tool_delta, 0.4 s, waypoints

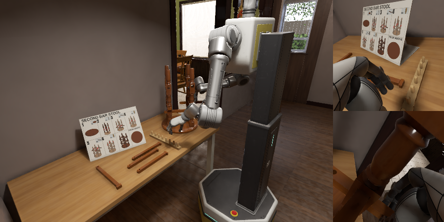R 232 622 1682, 0 100 -1, -8 1 100, 14, tips 16 32 134, 25 63 135, 7 63 135, -10 63 131. L 36 663 1215, -2 94 34, 100 0 5, 44, tips 14 -21 134, 25 -81 135, 7 -81 135, -11 -81 132. Base. Camera 1411, -2 39 92, 100 4 0

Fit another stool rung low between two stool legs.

R500500500500500500505t500496500i500504500m500503500r500504500 L500500500500500500499t500500500i500500500m500500500r500500500 B500500500
